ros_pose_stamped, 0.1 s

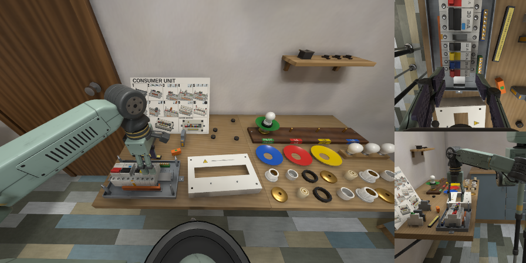R 518 167 117, 0 0 -100, 100 0 0, 56. Base. Head 0 42. Camera 239 0 517, 74 0 -67, 0 -100 0
pose: {position: {x: 0.5175, y: 0.1670, z: 0.1166}, orientation: {x: 0.706, y: 0.708, z: -0.001, w: 0.002}}
gripper: {position: 0.0565}
base: {forward: 0.0000, left: 0.0000, turn_left: 0.000}
head: {pan: 0.001, tilt: 0.734}

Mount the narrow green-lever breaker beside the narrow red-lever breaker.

pose: {position: {x: 0.5278, y: 0.1741, z: 0.1171}, orientation: {x: 0.646, y: 0.764, z: 0.000, w: 0.002}}
gripper: {position: 0.0605}
base: {forward: -0.0001, left: -0.0001, turn_left: 0.000}
